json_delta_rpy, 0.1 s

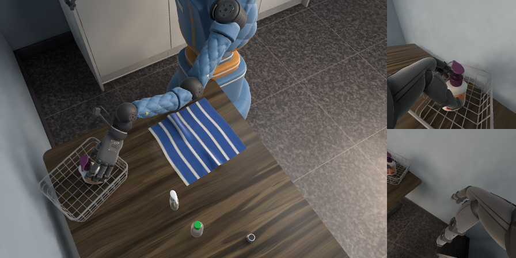R 596 52 1147, 0 0 -100, 100 0 0, 96, tips 17 -13 122, 29 106 123, 6 107 125, -18 107 121. L 824 498 868, 63 -17 -75, -40 -91 -13, 70, tips 17 -3 124, 27 -90 125, 6 -90 124, -16 -90 121. Camera 765 1052 1905, -27 -42 -87, -87 50 2

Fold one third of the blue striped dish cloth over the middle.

{"left": {"position": {"x": -8.1, "y": 1.4, "z": 13.3}}}
